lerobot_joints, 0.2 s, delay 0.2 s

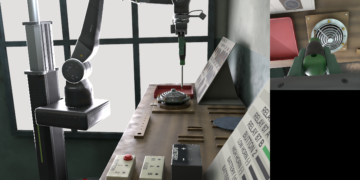R joints -8 29 66 0 84 -5, 585 9 234, 0 0 -100, 22 -98 0, 31. Torso joints 424. Base. Camera 893 -1253 378, -38 90 -23, 93 38 -4
{"j1.pos": -8.1, "j2.pos": 29.2, "j3.pos": 66.5, "j4.pos": -0.1, "j5.pos": 84.3, "j6.pos": -4.7, "grip.pos": 29, "t1.pos": 423.8, "forward.pos": 0.0, "left.pos": 0.0, "turn_left.pos": 0.0}

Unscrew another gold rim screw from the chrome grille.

{"j1.pos": -8.1, "j2.pos": 29.3, "j3.pos": 68.3, "j4.pos": -0.1, "j5.pos": 82.5, "j6.pos": -4.2, "grip.pos": 19, "t1.pos": 423.8, "forward.pos": 0.1, "left.pos": -0.1, "turn_left.pos": 0.0}
